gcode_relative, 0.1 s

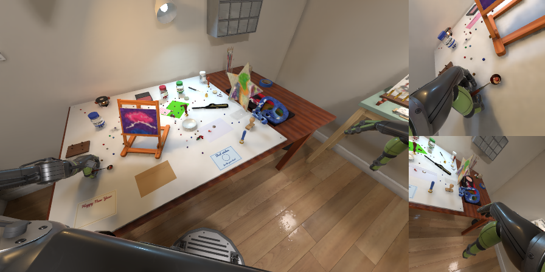R 420 -404 268, 18 2 -98, 97 18 18, 96, tips 15 -12 123, 21 106 124, 4 106 125, -13 107 122, -28 104 102. L 317 568 -1, 0 1 -100, -91 -42 -1, 10, tips 17 -29 107, 18 -65 108, 7 -43 74, -10 -40 66, -21 -39 60. Base. Head 10 48. Camera 98 14 592, 66 12 -74, 17 -98 0

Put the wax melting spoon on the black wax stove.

T2 G91 G1 X0.0 Y-0.4 Z-0.9
